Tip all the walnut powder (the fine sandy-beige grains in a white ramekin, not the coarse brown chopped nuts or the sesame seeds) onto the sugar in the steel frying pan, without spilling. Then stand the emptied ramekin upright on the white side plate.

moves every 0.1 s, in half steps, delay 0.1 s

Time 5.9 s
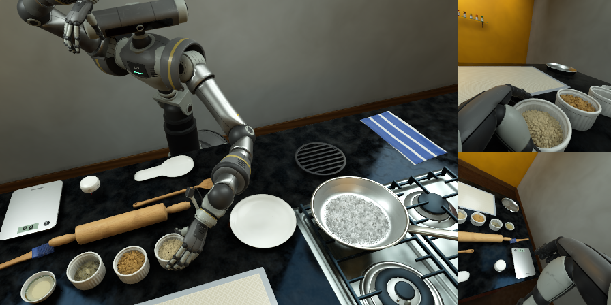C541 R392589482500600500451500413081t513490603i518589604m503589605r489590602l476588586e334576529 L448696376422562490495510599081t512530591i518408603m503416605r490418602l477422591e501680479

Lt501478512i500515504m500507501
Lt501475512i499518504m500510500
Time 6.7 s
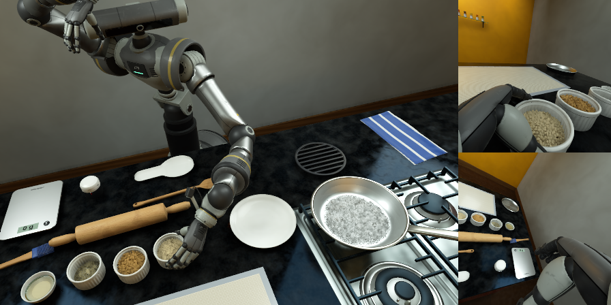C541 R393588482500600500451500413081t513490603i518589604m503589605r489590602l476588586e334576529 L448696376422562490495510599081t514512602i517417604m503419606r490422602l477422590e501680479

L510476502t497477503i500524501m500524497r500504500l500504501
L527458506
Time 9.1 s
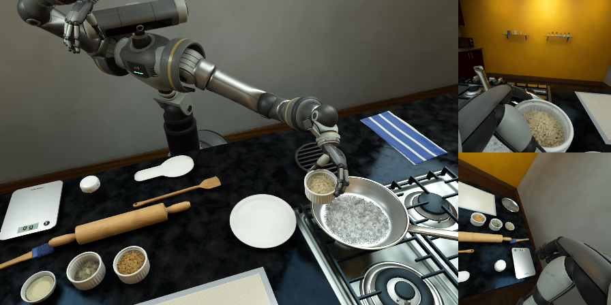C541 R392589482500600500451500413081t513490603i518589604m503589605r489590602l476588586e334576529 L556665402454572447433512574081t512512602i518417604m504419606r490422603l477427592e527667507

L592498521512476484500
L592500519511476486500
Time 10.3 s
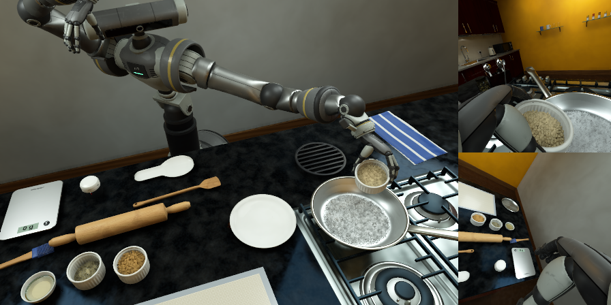C541 R393589482500600500451500413081t513490603i518589604m503589605r489590602l476588586e334576528 L590665410482584449417515554081t512512602i518417604m504419606r490422603l477427592e530654503

hold
L500498500506502493500
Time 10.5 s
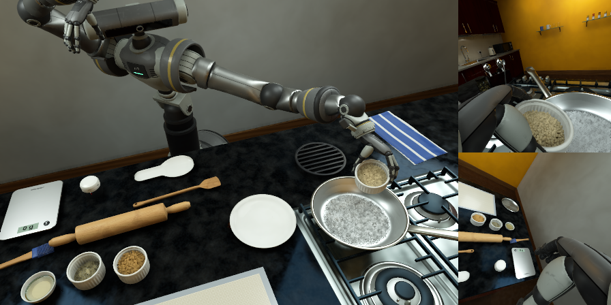C541 R393589482500600500451500413081t513490603i518589604m503589605r489590602l476588586e334576528 L590665410482584449417515554081t513512602i517417604m503419606r490422603l477427592e530654503

L500498498511504486500
L501498494517508481500
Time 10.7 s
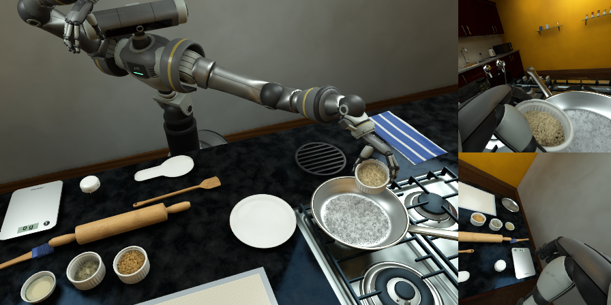C541 R393589482500600500451500413081t513490603i518589604m503589605r489590602l476588586e334576528 L590665410483585450418515555081t514512602i517417604m503419606r490422603l477427592e530654503

L501500494520510476500
L497498493519510471500
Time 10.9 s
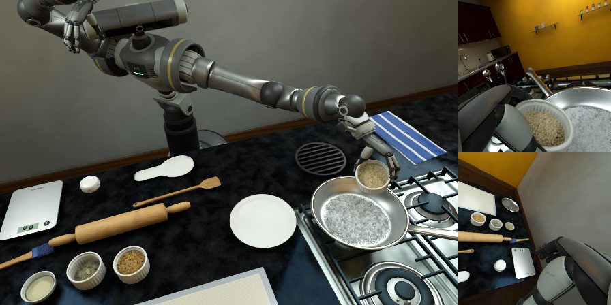C541 R393589482500600500451500413081t513490603i518589604m503589605r489590602l476588586e334576528 L591666409489590458421518559081t514512602i517417604m503419606r490422603l477427592e530652502

L497500493519510471500
L498502491517510471500
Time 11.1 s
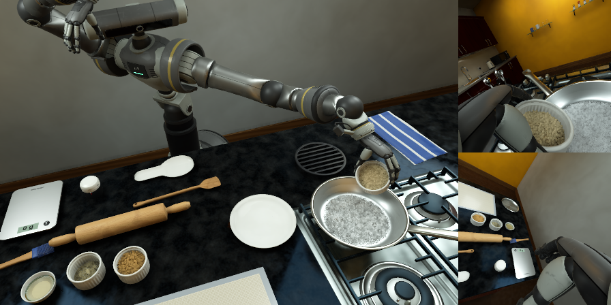C541 R393589482500600500451500413081t513490603i518589604m503589605r489590602l476588586e334576528 L591666409498594465426522563081t514512602i517417604m503419606r490422603l477427592e530651501

L498504489517510469500
L496504491519508469500
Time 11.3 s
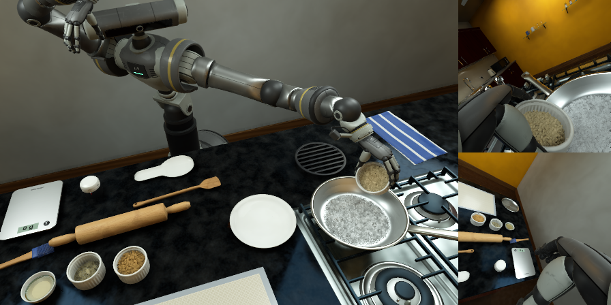C541 R393589482500600500451500413081t513490603i518589604m503589605r489590602l476588586e334576528 L591666408508595471431526568081t514512602i517417604m503419606r490422603l477427592e530650501

L494502490519506471500
L492504490520506474500e501482494
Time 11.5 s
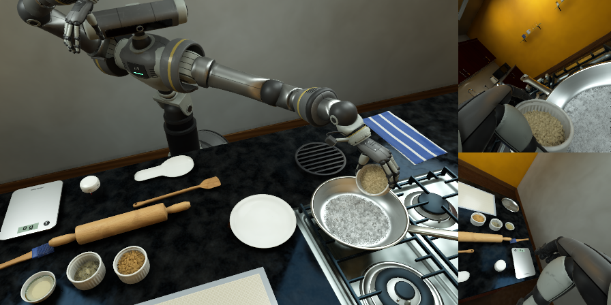C541 R393589482500600500451500413081t513490603i518589604m503589605r489590602l476588586e334576528 L591667407518596478436528572081t514512602i517417604m503419606r490422603l477427592e530649500

L490504488523506472500
L490502488523506472500
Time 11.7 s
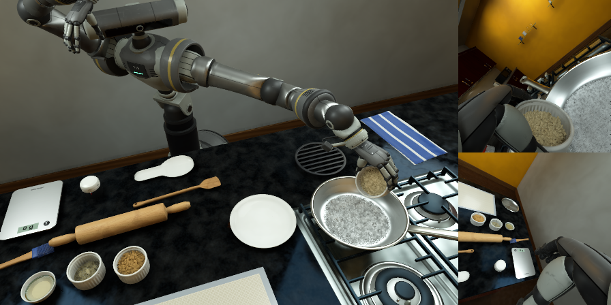C541 R393588482500600500451500413081t513490603i518589604m503589605r489590602l476588586e334576529 L590668406527595485441529576081t514512602i517417604m503419606r490423603l477427592e530648500

L490504490522504474500
L488502489520504474500t495478503i500526501m501523497r500502500
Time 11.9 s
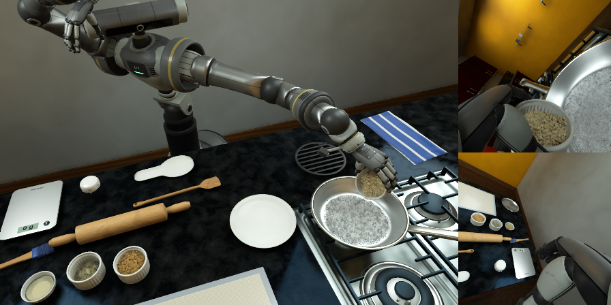C541 R393589482500600500451500413081t513490603i518589604m503589605r489590602l476588586e334576529 L590668405537593493446528579081t515512602i517417604m503419606r490423603l477427592e530646498

L490500490520506474500
L490496492520506474500
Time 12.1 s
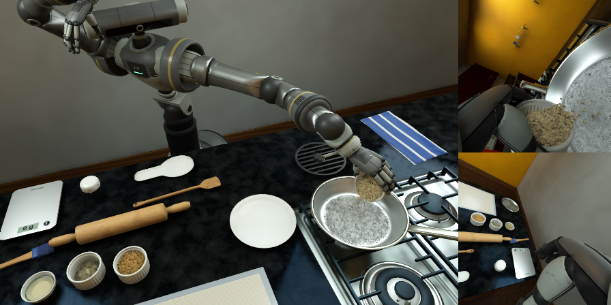C541 R392589482500600500451500413081t513490603i518589604m503589605r489590602l476588586e334576529 L589668404546589499450527582081t515513602i517417604m504419606r490423603l477427592e530644497

L488494489518504473500
L488492489518504475500
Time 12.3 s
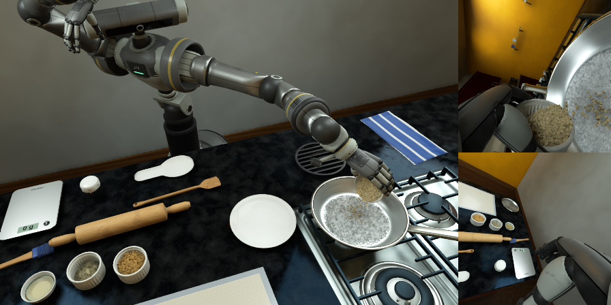C541 R393588482500600500451500413081t513490603i518589604m503589605r489590602l476588586e334576529 L589668403553585504453525585081t514513602i518417604m504419606r490423603l477427592e529643496

L488490489517504477500
L488488491515504477500
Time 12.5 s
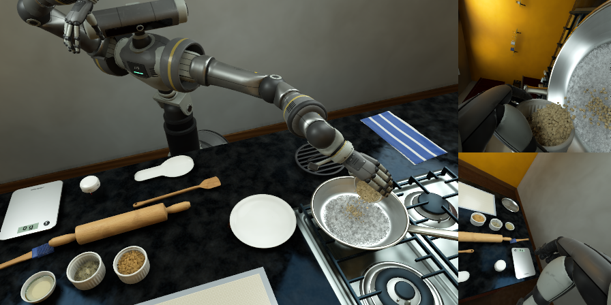C541 R393589482500600500451500413081t513490603i518589604m503589605r489590602l476588586e334576529 L587667402563577510458523588081t514513602i518417604m504419606r490423603l477427592e529642494

L489488493516504475500
L488488491518504475500
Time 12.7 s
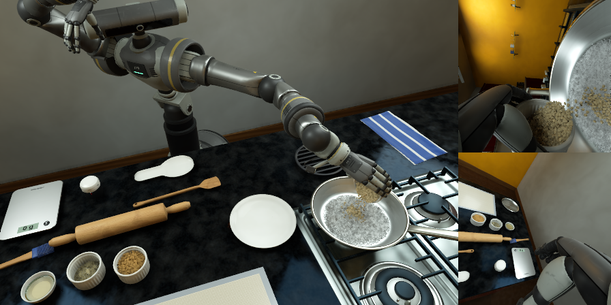C541 R393589482500600500451500413081t513490603i518589604m503589605r489590602l476588586e334576529 L587666401568573512460522589081t514513602i518417604m504419606r490423603l477427592e528641493

L488488491516504475500
L488486491515504477500
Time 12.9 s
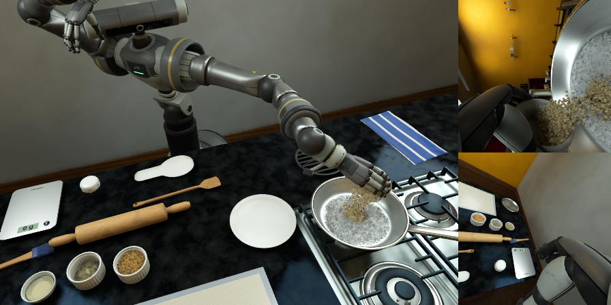C541 R393589482500600500451500413081t513490603i518589604m503589605r489590602l476588586e334576529 L585664400576563517465519592081t514513602i518417604m504419606r490423603l477427592e528640492

L489488493515504477500
L489490493516504475500
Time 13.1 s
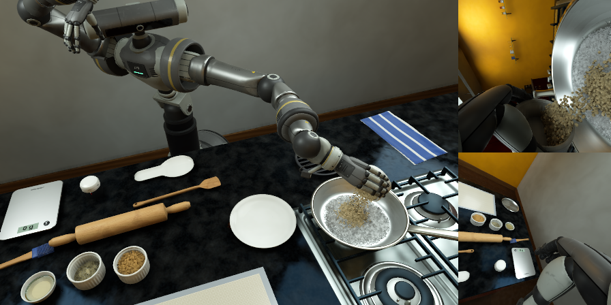C541 R393589482500600500451500413081t513490603i518589604m503589605r489590602l476588586e334576529 L585663400580557518467517593081t514513602i518417604m504419606r490423603l477427592e527639491

L489492493516504475500
L490492492514504476500
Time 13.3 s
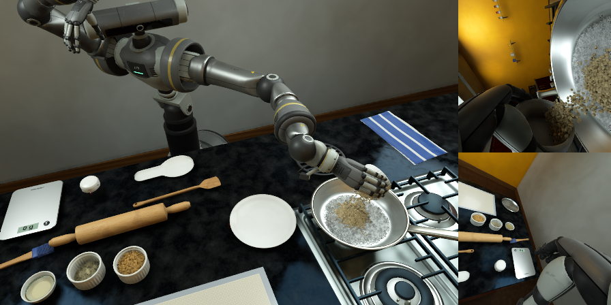C541 R393589482500600500451500413081t513490603i518589604m503589605r489590602l476588586e334576529 L583661399587545521471514595081t514513602i518417604m504419606r490423603l477427592e527639490

L491494494513504478500
L493496496512504482500
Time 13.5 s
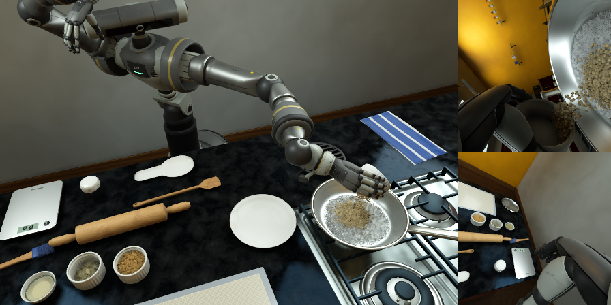C541 R393589482500600500451500413081t513490603i518589604m503589605r489590602l476588586e334576529 L583660398590538521473512595081t514513602i518417604m504419606r490423603l477427592e526638489

L495496497507502487500
hold
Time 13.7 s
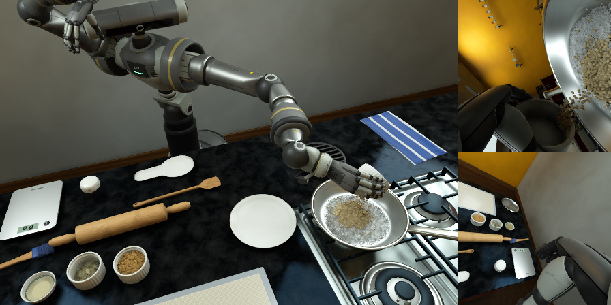C541 R393589482500600500451500413081t513490603i518589604m503589605r489590602l476588586e334576529 L582660397593530521475509596081t514513602i518417604m504419606r490423603l477427592e526638488

L498500500500500498500
hold
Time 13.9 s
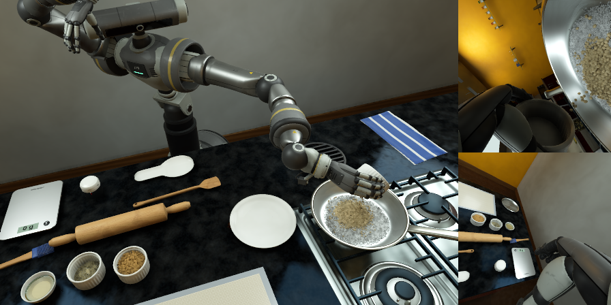C541 R393589482500600500451500413081t513490603i518589604m503589605r489590602l476588586e334576529 L582659397594528522475509596081t514513602i518417604m504419606r490423603l477427592e526638488

hold
L500498500
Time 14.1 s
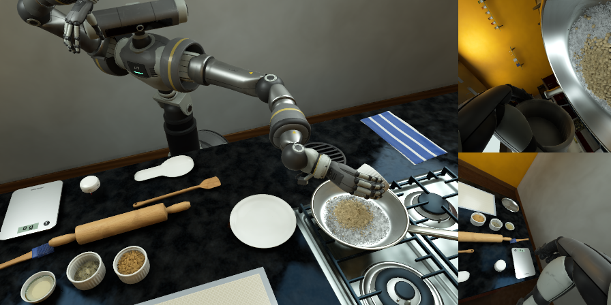C541 R393589482500600500451500413081t513490603i518589604m503589605r489590602l476588586e334576529 L582660397594528522475509596081t514513602i518417604m504419606r490423603l477427592e526638488

hold
hold
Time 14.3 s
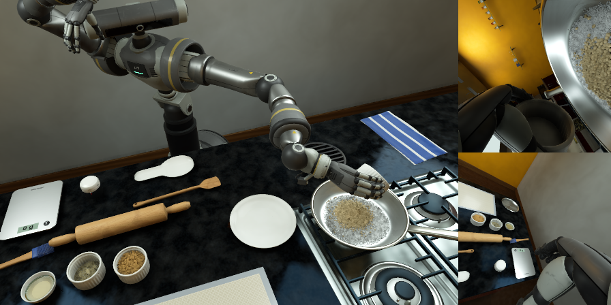C541 R393589482500600500451500413081t513490603i518589604m503589605r489590602l476588586e334576529 L582659397594528522475509596081t514513602i518417604m504419606r490423603l477427592e526638488

L498496500496496507500
L496492499493492515500
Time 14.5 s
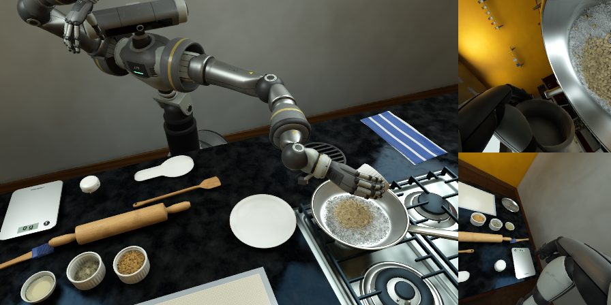C541 R393589482500600500451500413081t513490603i518589604m503589605r489590602l476588586e334576529 L582659397593529522475509596081t514513602i518417604m504419606r490423603l477427592e526638488

L492488498487488520500
L488488499485484523500
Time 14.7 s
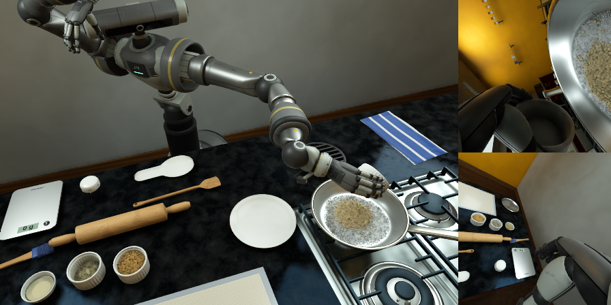C541 R393589482500600500451500413081t513490603i518589604m503589605r489590602l476588586e334576529 L581659397591534523472510595081t514513602i518417604m504419606r490423603l477427592e525637487

L480486499482484527500
L473488500480486526500
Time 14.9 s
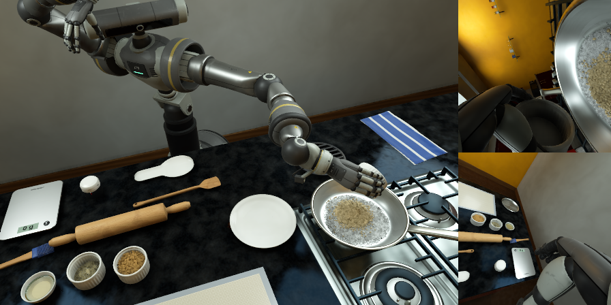C541 R393589482500600500451500413081t513490603i518589604m503589605r489590602l476588586e334576529 L579658397585546527463514592081t514513602i518417604m504419606r490423603l477427592e524636485

L469490501480486526500
L467490503480488526500
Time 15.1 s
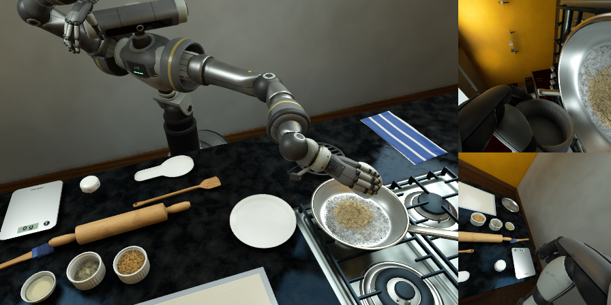C541 R392589482500600500451500413081t513490603i518589604m503589605r489590602l476588586e334576529 L576657397578556527457517589081t514513602i518417604m504419606r490423603l477427592e524635485

L461492501478488526500
L458494505476488525500
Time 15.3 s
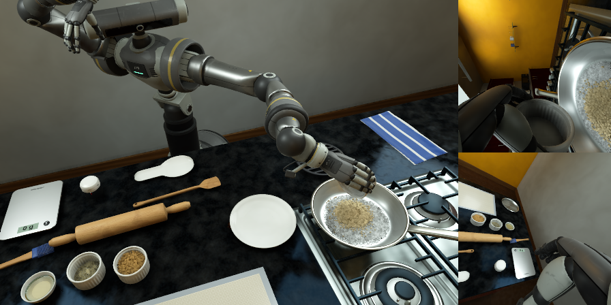C541 R393589482500600500451500413081t513490603i518589604m503589605r489590602l476588586e334576529 L572656397571566525451520585081t514513602i518417604m504419606r490423603l477427592e524635485

L454496504476490525500
L452498504476492525500
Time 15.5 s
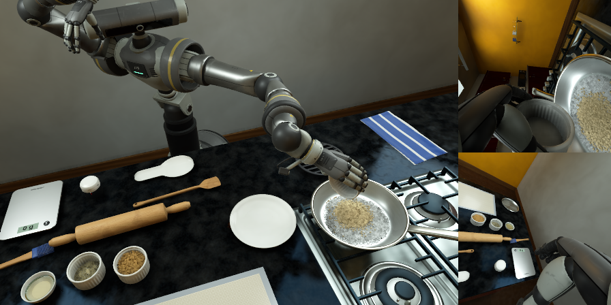C541 R392589482500600500451500413081t513490603i518589604m503589605r489590602l476588586e334576529 L568656397565573523447522582081t514513602i518417604m504419606r490423603l477427592e525635486

L450500505476492525500
L447502507476494525500
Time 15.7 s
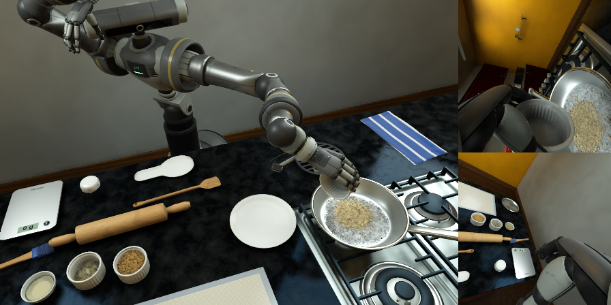C541 R393589482500600500451500413081t513490603i518589604m503589605r489590602l476588586e334576529 L562657397557581517442524578081t514513602i518417604m504419606r490423603l477427592e525637487

L447504507474494525500e514514522
L447506507474496525500e512512521
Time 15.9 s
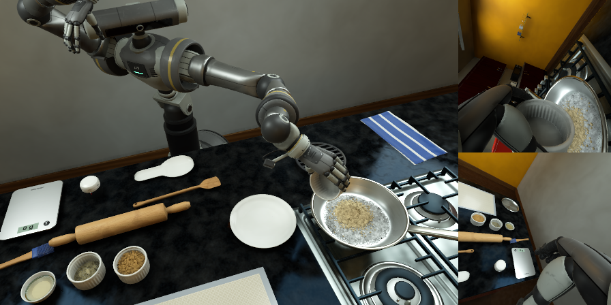C541 R392589482500600500451500413081t513490603i518589604m503589605r489590602l476588586e334576529 L554657398546588508437526573081t514513602i518417604m504419606r490423603l477427592e526638489

L447510507474498523500e511516523
L449510507474498525500
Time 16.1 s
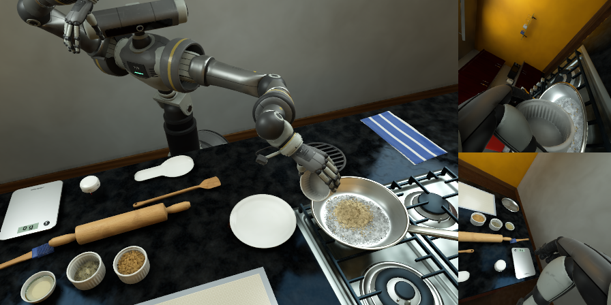C541 R392589482500600500451500413081t513490603i518589604m503589605r489590602l476588586e334576528 L548658398538593500433528569081t514513602i518417604m504419606r490423603l477427592e528640492

L451512507474498525500
L453514508474500525500
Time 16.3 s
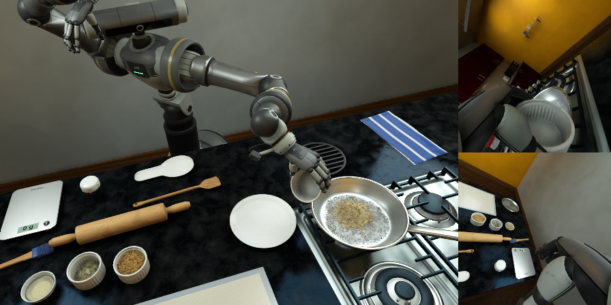C541 R393588482500600500451500413081t513490603i518589604m503589605r489590602l476588586e334576529 L542660399529595490430528566081t514513602i518417604m504419606r490423603l477427592e529642494

L455516508474502525500
L457516509474504525500
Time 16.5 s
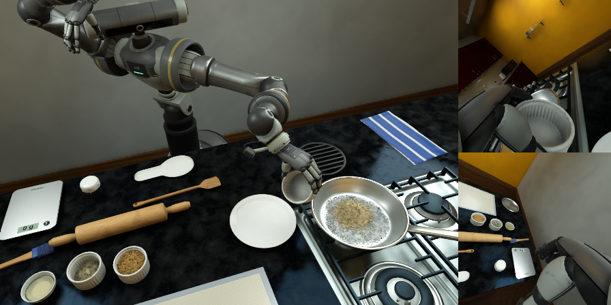C541 R392589482500600500451500413081t513490603i518589604m503589605r489590602l476588586e334576529 L537662399520596480428528563081t514513602i518417604m504419606r490423603l477427592e530645497

L459518507474506525500e508532537
L461520508474506525500e506532536
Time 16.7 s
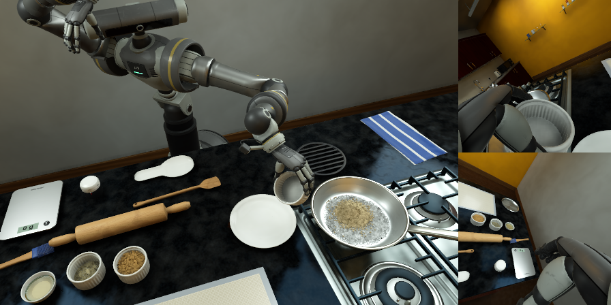C541 R392589482500600500451500413081t513490603i518589604m503589605r489590602l476588586e334576529 L533663400513595473426528561081t513513602i518417604m504419606r490423603l477427592e531649501

L465522509474506525500e504536538
L470522507474508525500
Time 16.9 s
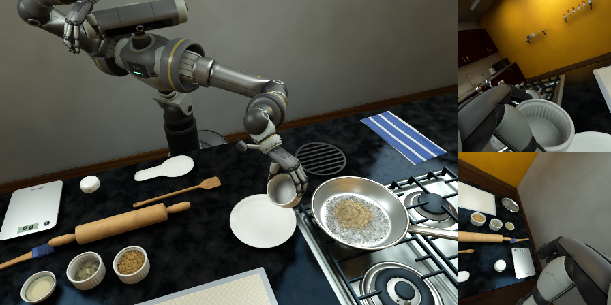C541 R392589482500600500451500413081t513490603i518589604m503589605r489590602l476588586e334576528 L527666400501592460425527560081t513512602i518417604m504419606r490422603l477427592e531652505

L472522508476510525500
L474522506476510525500
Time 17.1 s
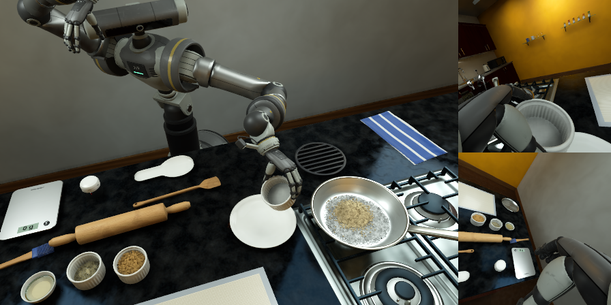C541 R393588482500600500451500413081t513490603i518589604m503589605r489590602l476588586e334576529 L524668401491587451424526560081t513512602i518417604m504419606r490422603l477427592e531657509

L476524505478512526500
L480524506478512526500
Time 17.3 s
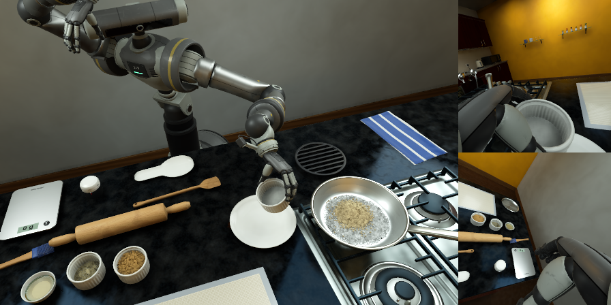C541 R392589482500600500451500413081t513490603i518589604m503589605r489590602l476588586e334576529 L520671401481581444424524561081t513512602i518417604m504419606r490422603l477427592e531662513

L484524507478514526500e490540537
L484526507480514526500e490534535
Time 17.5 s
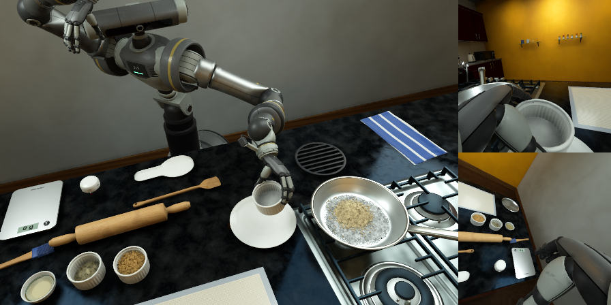C541 R393589482500600500451500413081t513490603i518589604m503589605r489590602l476588586e334576529 L518673401471573439425522562081t513512602i518417604m504419606r490422603l477427592e529667517

L485534505482514527500e489532532
L485542503482514527500e488528526
